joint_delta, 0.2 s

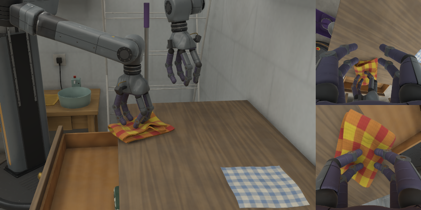R joints 70 14 -88 43 -101 74 20, 734 -59 811, 0 0 -100, -99 -16 0, 30, tips 22 -24 176, 22 25 176, -22 25 176, -22 -24 176. L joints 85 24 -100 48 -89 69 5, 812 144 934, 17 0 -99, 93 -34 16, 57, tips 22 38 176, 22 -38 176, -22 -38 176, -22 39 176. Torso joints 704. Camera 1467 -866 1314, -57 73 -38, 79 62 1

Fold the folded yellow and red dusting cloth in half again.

R496496503486501502590503t500500500i500504501m500500500r500496501 L499498500496501500498501t500501500i500500500m500500500r500500500
